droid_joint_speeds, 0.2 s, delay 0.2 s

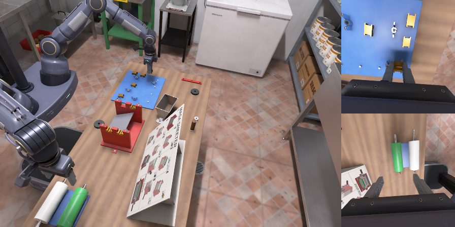R joints 16 32 -4 60 -17 82 -109, 530 -440 233, 0 0 -100, -100 -3 0, 75. L joints 15 41 -9 74 -15 57 -11, 536 410 76, 1 0 -100, -5 100 0, 20. Torso joints 505. Base. Camera 908 -680 933, -13 67 -73, 96 27 8

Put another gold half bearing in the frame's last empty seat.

[0.00, 0.00, 0.00, 0.00, 0.00, 0.00, 0.00, 0.32, -0.33, -0.14, -0.01, 0.22, -0.05, 0.03, 0.33, 1.00, 0.000, 0.000, 0.000, 0.00]
